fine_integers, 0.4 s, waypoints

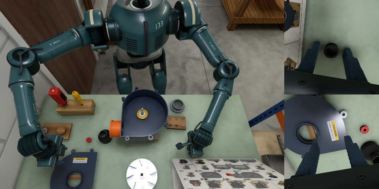R 531 -430 922, 0 0 -100, -98 19 0, 46. L 576 151 774, 0 0 -100, -98 18 0, 43. Base. Camera 704 -116 1635, -49 8 -87, 18 98 -1
53060,-43007,92150,20000,-24196,-1,4574,57610,15142,77405,-20150,24097,56,4287,0,0,0

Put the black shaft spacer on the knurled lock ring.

53059,-42973,92172,20013,-24204,-7,4574,57608,15144,77411,-20150,24098,55,1387,7,2,-1
